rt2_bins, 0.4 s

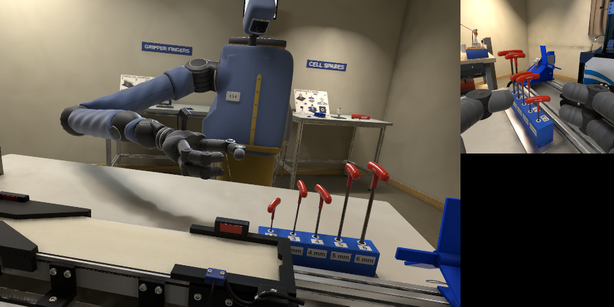R 836 82 928, 41 91 -4, 91 -41 -8, 54, tips 0 -39 163, 15 38 166, -15 38 166. Base. Camera 1396 182 1087, -95 -17 -25, -20 98 8

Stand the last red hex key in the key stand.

1 128 128 128 128 128 128 164 128 128 128 128 128 128 128 128 128 128 128 128
